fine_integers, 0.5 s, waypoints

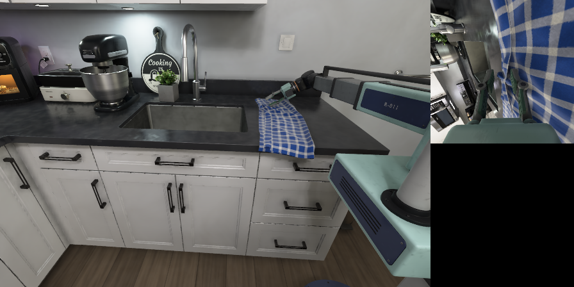R 791 281 955, 8 81 -57, -5 -57 -82, 33. Base. Camera -343 532 1314, 87 5 -50, 6 -100 1
79064,28057,95538,-21814,997,-548,3324,0,0,0

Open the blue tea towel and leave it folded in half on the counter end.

79067,29694,94881,-21826,1002,-544,2924,0,-16,0
